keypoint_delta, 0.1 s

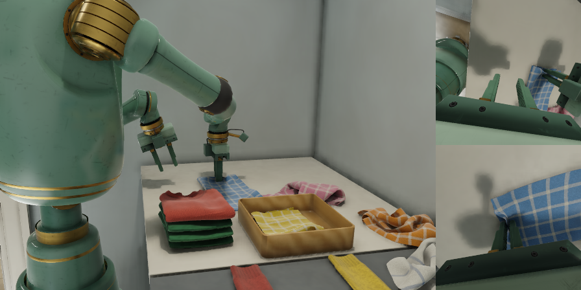R 4 408 1232, 2 100 1, 25 0 -97, 8. L -155 352 1184, 29 94 17, 93 -32 20, 36. Base. Camera 1222, 0 24 97, 100 -1 0

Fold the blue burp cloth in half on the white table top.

R501502497502501494500501503 L500500500 B500500500
